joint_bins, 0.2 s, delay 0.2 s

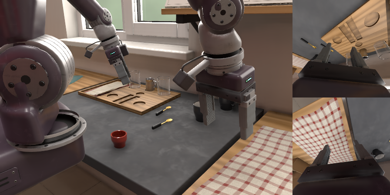R joints 39 -1 31 114 14 27 -46, 337 -379 933, 21 -2 -98, 9 100 0, 75. L joints -5 3 52 80 23 31 -57, 488 104 912, 24 -23 -94, 69 72 1, 62. Torso joints 647. Base. Camera -95 -594 1161, 66 67 -34, 70 -71 -4

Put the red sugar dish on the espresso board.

128 128 128 128 128 128 128 203 105 124 125 141 109 126 168 177 128 128 128 128
